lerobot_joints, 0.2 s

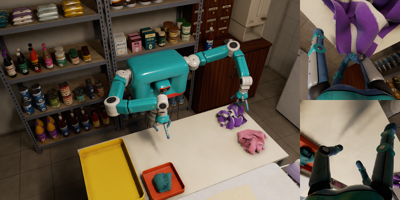R joints 86 48 -63 101 95 -98 -19, 455 -150 169, 0 0 -100, 1 100 0, 50, tips 0 -32 123, 92 0 112, 0 31 123, -97 0 108. L joints 61 103 -77 108 -81 68 -62, 360 525 60, 0 0 -100, 17 -99 0, 0, tips 0 3 123, 80 0 121, 0 -6 123, -81 0 120. Torso joints 402. Base. Camera 1437 -592 1307, -72 27 -64, 37 93 -2
{"right_j1.pos": 86.2, "right_j2.pos": 48.1, "right_j3.pos": -63.4, "right_j4.pos": 100.6, "right_j5.pos": 95.0, "right_j6.pos": -97.6, "right_j7.pos": -19.0, "right_grip.pos": 39, "right_thumb_x.pos": 0.0, "right_thumb_y.pos": -31.5, "right_thumb_z.pos": 123.5, "right_index_x.pos": 91.9, "right_index_y.pos": 0.0, "right_index_z.pos": 112.3, "right_middle_x.pos": 0.0, "right_middle_y.pos": 31.5, "right_middle_z.pos": 123.3, "right_ring_x.pos": -96.7, "right_ring_y.pos": 0.0, "right_ring_z.pos": 108.1, "left_j1.pos": 61.2, "left_j2.pos": 103.2, "left_j3.pos": -77.1, "left_j4.pos": 108.2, "left_j5.pos": -80.7, "left_j6.pos": 67.6, "left_j7.pos": -62.4, "left_grip.pos": 0, "left_thumb_x.pos": 0.0, "left_thumb_y.pos": 3.3, "left_thumb_z.pos": 123.2, "left_index_x.pos": 79.8, "left_index_y.pos": 0.0, "left_index_z.pos": 120.5, "left_middle_x.pos": 0.0, "left_middle_y.pos": -6.2, "left_middle_z.pos": 122.8, "left_ring_x.pos": -80.6, "left_ring_y.pos": 0.0, "left_ring_z.pos": 120.0, "t1.pos": 401.8, "forward.pos": 0.0, "left.pos": 0.0, "turn_left.pos": 0.0}

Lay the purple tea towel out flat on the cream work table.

{"right_j1.pos": 86.2, "right_j2.pos": 48.1, "right_j3.pos": -63.4, "right_j4.pos": 100.6, "right_j5.pos": 95.0, "right_j6.pos": -97.6, "right_j7.pos": -19.0, "right_grip.pos": 40, "right_thumb_x.pos": 0.0, "right_thumb_y.pos": -31.5, "right_thumb_z.pos": 123.5, "right_index_x.pos": 95.8, "right_index_y.pos": 0.0, "right_index_z.pos": 108.4, "right_middle_x.pos": 0.0, "right_middle_y.pos": 31.8, "right_middle_z.pos": 123.4, "right_ring_x.pos": -97.1, "right_ring_y.pos": 0.0, "right_ring_z.pos": 108.4, "left_j1.pos": 63.1, "left_j2.pos": 103.5, "left_j3.pos": -75.2, "left_j4.pos": 109.1, "left_j5.pos": -79.7, "left_j6.pos": 70.9, "left_j7.pos": -61.0, "left_grip.pos": 0, "left_thumb_x.pos": 0.0, "left_thumb_y.pos": -20.1, "left_thumb_z.pos": 105.9, "left_index_x.pos": 80.0, "left_index_y.pos": 0.0, "left_index_z.pos": 120.2, "left_middle_x.pos": 0.0, "left_middle_y.pos": 24.7, "left_middle_z.pos": 97.5, "left_ring_x.pos": -79.1, "left_ring_y.pos": 0.0, "left_ring_z.pos": 120.5, "t1.pos": 401.8, "forward.pos": -0.1, "left.pos": 0.0, "turn_left.pos": 0.0}
